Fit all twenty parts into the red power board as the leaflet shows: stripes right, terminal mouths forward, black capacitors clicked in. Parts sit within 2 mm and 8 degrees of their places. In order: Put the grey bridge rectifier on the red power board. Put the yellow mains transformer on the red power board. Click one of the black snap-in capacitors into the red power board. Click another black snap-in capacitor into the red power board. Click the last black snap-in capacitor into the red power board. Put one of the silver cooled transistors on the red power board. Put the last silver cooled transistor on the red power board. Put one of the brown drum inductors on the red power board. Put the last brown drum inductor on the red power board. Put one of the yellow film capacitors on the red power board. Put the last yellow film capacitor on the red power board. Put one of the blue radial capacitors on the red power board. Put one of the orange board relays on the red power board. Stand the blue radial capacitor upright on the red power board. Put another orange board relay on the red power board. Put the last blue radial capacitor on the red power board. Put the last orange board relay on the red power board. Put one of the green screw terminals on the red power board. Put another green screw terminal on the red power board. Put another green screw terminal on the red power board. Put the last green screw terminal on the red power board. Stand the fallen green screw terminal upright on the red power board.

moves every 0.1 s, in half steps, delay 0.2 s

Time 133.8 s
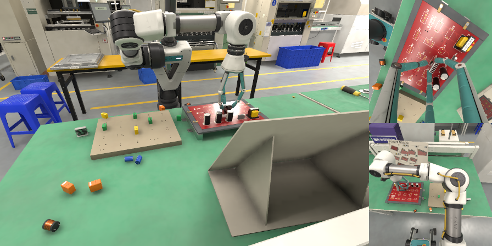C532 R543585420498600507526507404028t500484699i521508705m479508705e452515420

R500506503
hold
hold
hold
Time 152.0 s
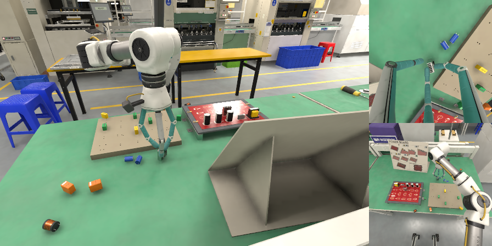C532 R480591360499600500474500597027t500472700i507515698m485497698e418536427

R500474503t500505500i509497501m497510501
R501484504i505498500m499506501
Rt500502500
Ri502499500m500502500
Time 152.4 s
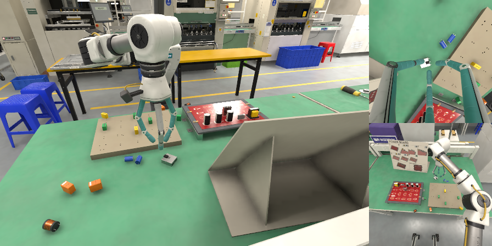C532 R480585360499600500474500597032t500475700i517513700m480508699e420534427

Ri501499500
hold
hold
B506499500
B517496500
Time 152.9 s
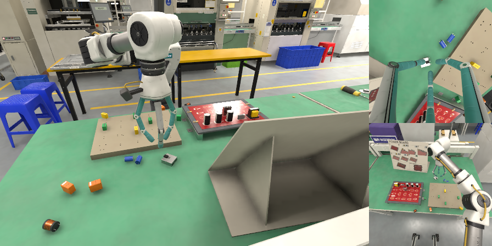C532 R480584360499600500474500597033t500477700i520511699m480511699e420533427

B531493500
B543491500
B552489500
B557488500
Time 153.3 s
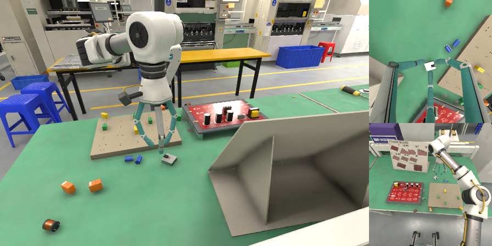C532 R481584351499600500474500597033t500477700i520511699m480511699e421534420

B559487500
B558488500
B552489500
B543491500
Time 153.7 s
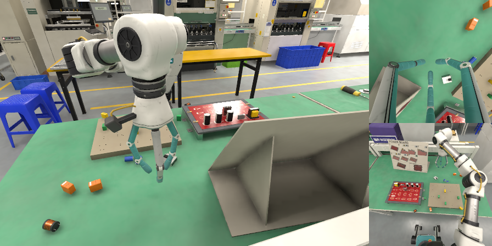C532 R483584325499600500474500597033t500477700i520511699m480511699e423534396

B531494500
R502494506 B517497500
hold
hold
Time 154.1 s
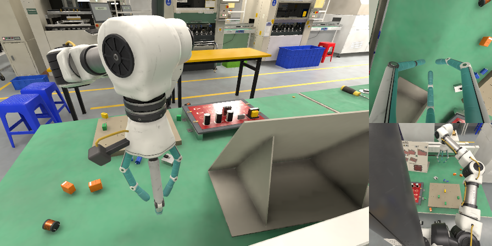C532 R485584308499600500474500597033t500477700i520511699m480511699e425533377

hold
hold
hold
hold
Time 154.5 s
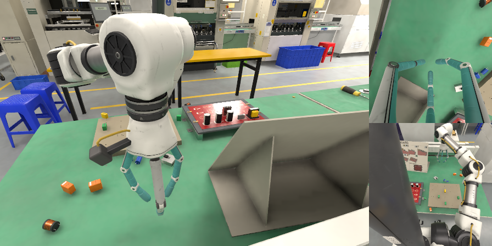C532 R485584308499600500474500597033t500477700i520511699m480511699e425533376

hold
hold
R504492519501494502500t500497500i503501500m497501500
R510488537502488503500t500495500i505503500m495503500
R520486565504476509500t500495500e501488502
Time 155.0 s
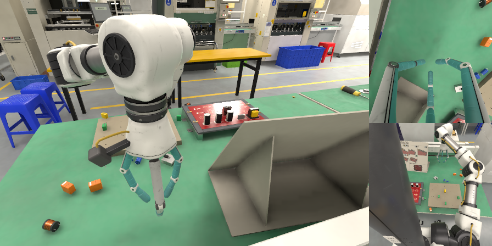C532 R485584308499600500474500597033t500477700i520511699m480511699e425533376

R528488586508464514500e503472508
R534490604513450518500e512456513
R536494617517440520500e525448514
R537498622523434521500e536452516
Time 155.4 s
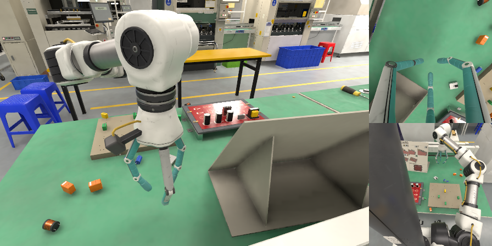C532 R487583316495600502464497593044t500472700i525514699m476514699e424531376

R535502623525432521500e543458515
R535512618527436520500e545468514
R532522611526442516500e540484508
R529534593524454512500
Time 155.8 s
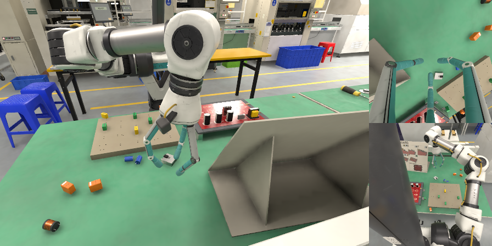C532 R492582335482598508435482574044t500471700i525514699m475514699e427523379

R522544571519464509500
R513548545512476506500
R504542526508486504500
R499526513
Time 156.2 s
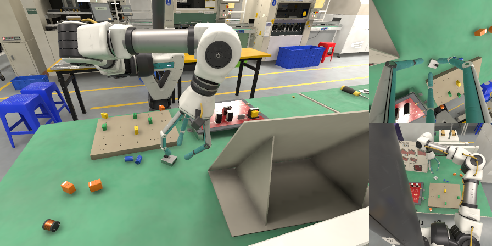C532 R495587351471595513419468550044t500471700i525514699m475514699e432521380

hold
R500504503
hold
hold
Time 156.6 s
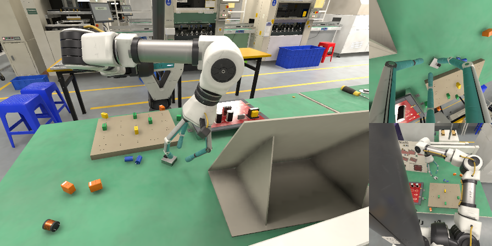C532 R495593354468594515417465544044t500471700i525514699m475514699e433524379

hold
Rt500509501
Rt500517496
Rt500517495
Rt500517495
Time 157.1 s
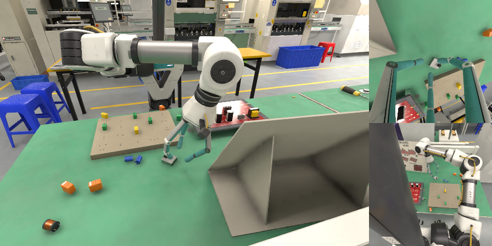C532 R495593354468594515417465544041t500476700i525514699m475514699e433524379

Rt500516494
Rt500516493
Rt500515493
Rt500515492
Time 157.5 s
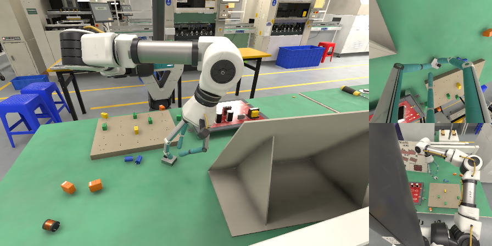C532 R495593354468594515417465544025t500500692i525514699m475514699e433524379

Rt500514491
Rt500514491
Rt500513490
Rt500513490
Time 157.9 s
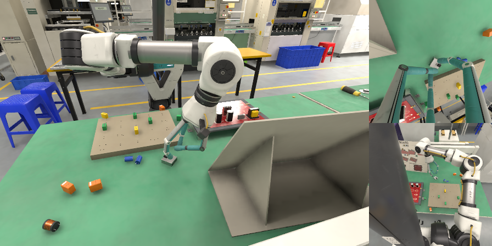C532 R495593354468594515417465544038t500519681i525514699m475514699e433524379

Rt500512489
Rt500511490
R498506504498500497500t500512490
R493522508497500492500t500511492
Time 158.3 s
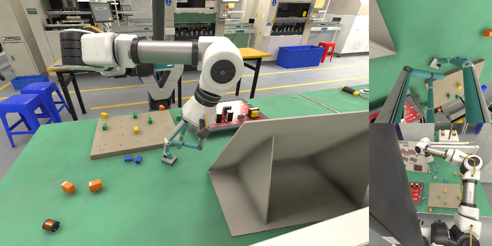C532 R495593354468594515417465544049t500536668i525514699m475514699e433524379

R487536509497502492500t500510493
R484542509498502494500t500508494e469522491
R489538508e478518494
R491530509e489512495
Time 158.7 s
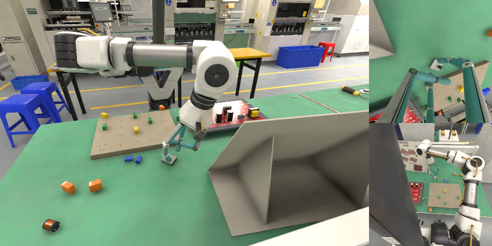C532 R494597355472595514416468544058t500550657i525514699m475514699e429525378

R495520506
R496512505
hold
hold
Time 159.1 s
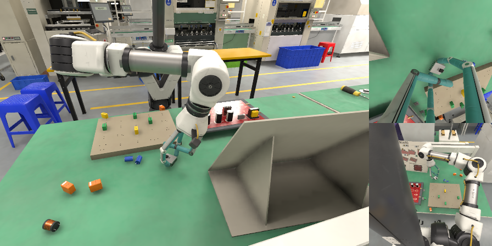C532 R493602356472595514416469545061t500553655i525514699m475514699e426527378

hold
hold
R501500502
hold
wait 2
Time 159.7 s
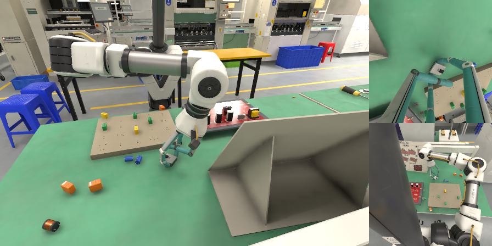C532 R492603356473595514416469545061t500553655i525514699m475514699e426527378

hold
Ri491495502m508495502
Rm507496503
Ri492495502
Ri490493501m508495502
Ri488493499m510494500
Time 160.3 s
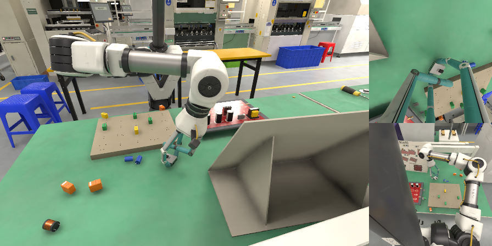C532 R492602356472595514416469545056t500553655i521512702m478513702e426527378

Rm510494500
hold
Rm510495499
Ri489495498
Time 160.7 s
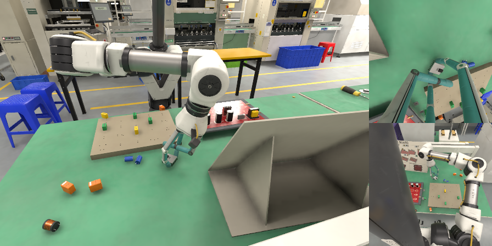C532 R492602356472595514416469545055t500553655i521511704m478512704e426527378

hold
Rm511494498
Ri489496498
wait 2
R500494503496504498500
R499478506489510495500
R499458508473526487500i488497498
R497440517459540481500i489500497m511497498
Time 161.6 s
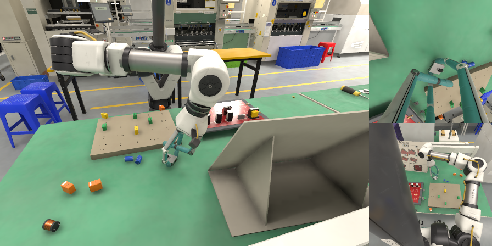C532 R493601356472595514416469545055t500553655i521510704m478512705e426527378

R494432526444556471500i489500498m511498499e402438532
R494438536440568462500
R494452549443572455500m511497499
R494468559447570452500i490497497m511497499
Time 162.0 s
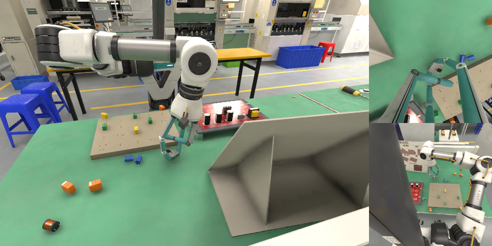C532 R493594356482598499425487564053t500553655i520510704m478508705e416520380

R496486565456560453500
R496500562464550457500
R498514548476536468500e455502513
R499526533486522478500e474510504
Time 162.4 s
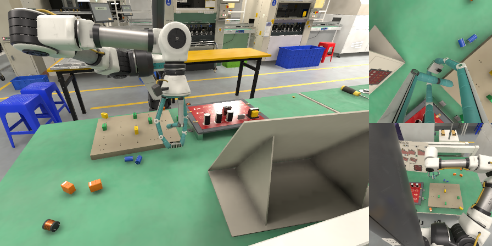C532 R493588362502596471456526586053t500553655i520509704m478507706e399514386

R500524520e487512499
R499516516499504496500
R499502513511502502500
R500494510522502506500
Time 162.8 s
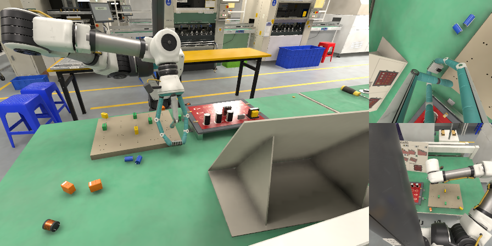C532 R493591368511591460475541587053t500553655i520509704m478507706e394514388

R500488507531500509500
R499488506534500510500
R500488507534500510500
R501490509533500508500
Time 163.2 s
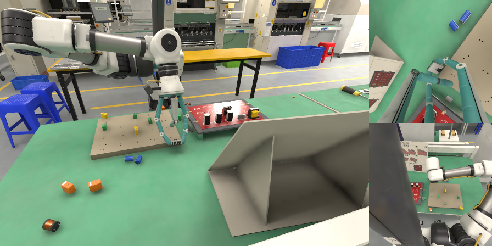C532 R492592370508594468475533591053t500553655i520509704m478507706e395514387

R501490509531500509500
R500492510530500508500
R498492511525500507500
R499494513521500505500e512504493
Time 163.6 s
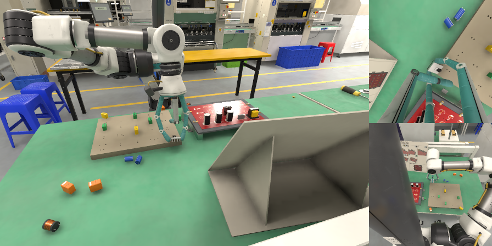C532 R492591372503599486474514596053t500553655i520509704m478507706e397515386

hold
R500496507507500502500
hold
hold
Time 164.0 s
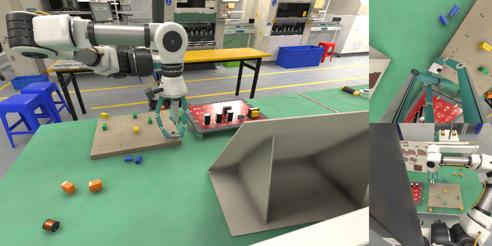C532 R491590374500600499474501596053t500553655i520509704m478507706e400515385

hold
hold
Ri481493494m514499496
Ri480492494
Ri481493495m515499496
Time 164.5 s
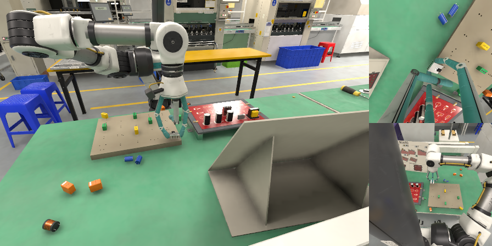C532 R491590374500600500474500596053t500553655i520509704m478507706e400515385

Ri484498497m517497496
Ri487503498m519495496
Ri488504498m519493496
hold
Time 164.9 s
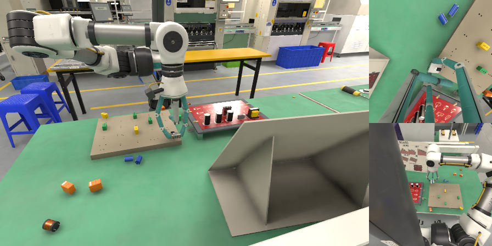C532 R491590374500600500474500596051t500553655i517504703m476509706e400515385

hold
hold
R503498500490500497500
R502498499481500494500
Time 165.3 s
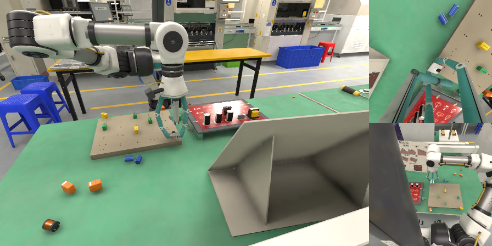C532 R491590374500600500474500596052t500553655i519509704m478505706e400515385

R502498496467500492500
R501498492457500489500
R503498490452500488500e471492514
R502498493455500489500e475496511
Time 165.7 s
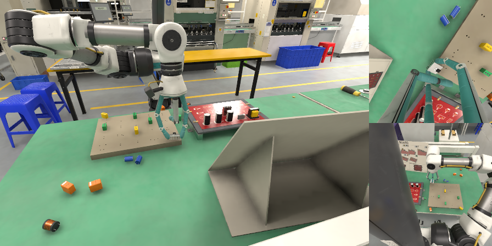C532 R491590373502600492474509596052t500553655i519510704m478504706e398515386

R502500496463498490500
R503500498472498493500
R502510499484500495500
R501520502490500497500
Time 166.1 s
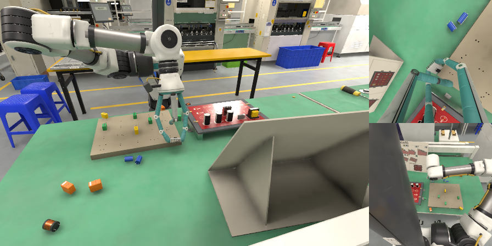C532 R492590370508594467475534591052t500553655i519510704m478504706e395513388

R500520507
R500514510501500502500e496504498
R498500511518500504500
R499488508537500510500
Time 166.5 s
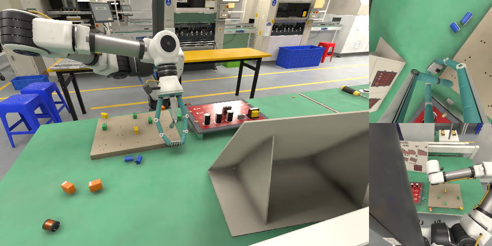C532 R492592369511591461476541588052t500553655i519510704m478504706e394515387

R500480507548500512500
R500482510552500514500
R501484514548500512500
R500486517540500510500e526506488
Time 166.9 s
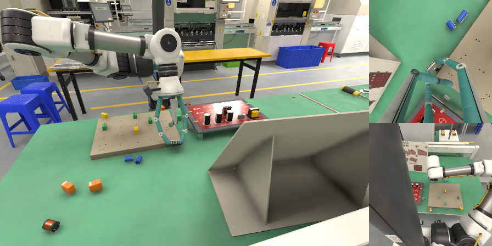C532 R491592371506596474475526593051t500553655i519511704m479503705e395514387

R501490514528500507500e517504493
hold
hold
hold
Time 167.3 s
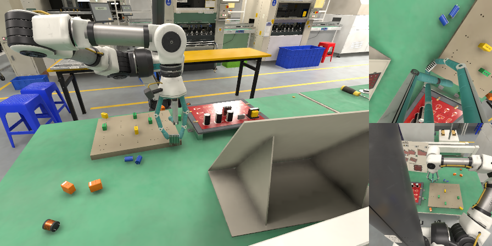C532 R491590374500600498474502596050t500553655i519511704m480501705e399515386

hold
R503482498
R504464492
R509434489500498500500
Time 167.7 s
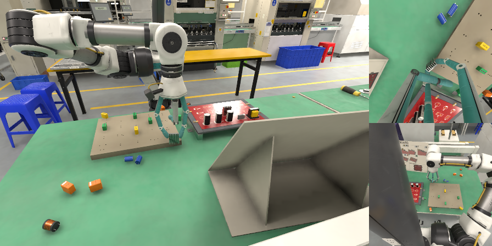C532 R491590375500600500474500596051t500553655i519511704m480501705e399515386

R516414495500496500500e517468513
R538408524498492501500
R563414558497488502500
R584434587498484504500e578454512
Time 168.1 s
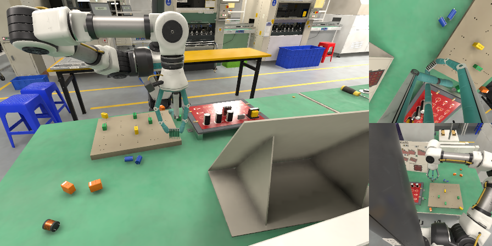C532 R492582373500600500473500596052t500553655i520512704m480501705e401512387

R594456602498482504500e593458511
R599476608500480503500e597466511
R601488612500480503500e601472513
R603498610500480503500e605478515
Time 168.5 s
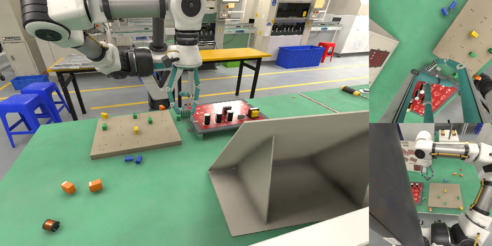C532 R503571384498600499466500594052t500553655i520512704m480501705e412504389

R603508610500480503500e612484517
R600518606498482501500e609492517
R587528595498484501500e598500515
R564544570e572510507
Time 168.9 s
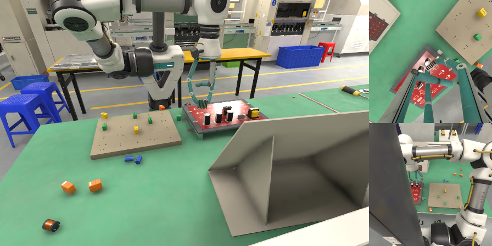C532 R518570401496600498455500589052t500553655i520512704m480501705e430499393

R537558544500494500500e544520495
R518558521e521524487
R507548510e507522485
R502528503e503514490
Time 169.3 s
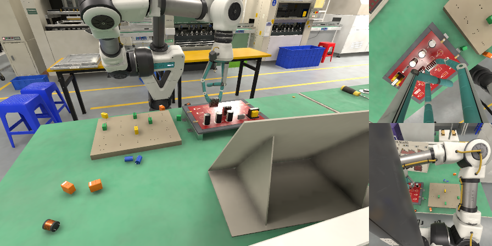C532 R530576414496600497449501586052t500553655i520512704m480501705e444499395

R501514504
hold
hold
hold
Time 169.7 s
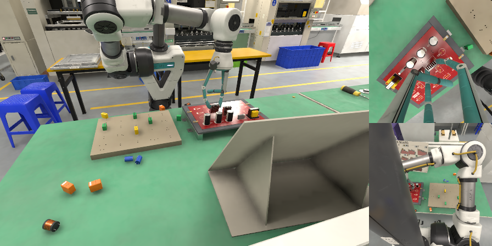C532 R531583415496600497449501586052t500553655i520512704m480501705e445501394

R500498503495498496500
R501500504488498494500
R499500506480498490500
R499500508477498489500
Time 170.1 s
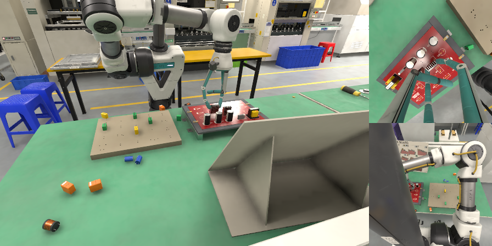C532 R531583415497600496449502586052t500553655i520512704m480501705e445501394

R499500506477498489500
R499502506481498491500
hold
R501500504
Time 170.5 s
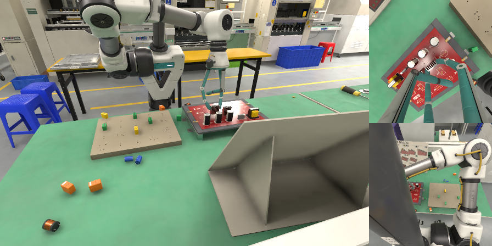C532 R531583415503599484448515584052t500553655i520512704m480501705e443497396

hold
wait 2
R502498503498500501500
R502500503497502500500
R502502503e505494506
